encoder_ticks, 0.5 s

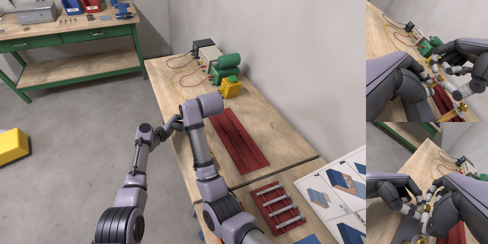R joints 41 -12 84 -14 -88 3, 659 -189 897, 0 -1 -100, 100 -4 0, 12, tips 16 27 108, 23 65 109, 5 44 74, -11 40 66, -27 38 59. L joints 51 -19 34 71 -51 -3, 660 -184 870, -24 -96 -16, -97 25 0, 3, tips 15 -38 124, 21 -56 125, 5 -56 124, -12 -43 55, -28 -40 51. Torso joints 350. Base. Head -16 52. Camera 233 -20 1457, 60 -17 -78, -27 -96 0
2513,1907,3000,1888,1049,2084,12,16,27,108,23,65,109,5,44,74,-11,40,66,-27,38,59,2631,1831,2440,2856,1464,2011,3,15,-38,124,21,-56,125,5,-56,124,-12,-43,55,-28,-40,51,350,0,0,2048,1870,2636

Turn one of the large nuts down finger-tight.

2621,2055,2873,2408,917,1526,13,16,27,108,23,65,109,5,44,74,-11,40,66,-27,38,59,2627,1831,2448,2851,1462,2018,0,21,-71,108,20,-39,117,5,-37,113,-12,-43,56,-28,-40,51,350,0,0,2048,1870,2636
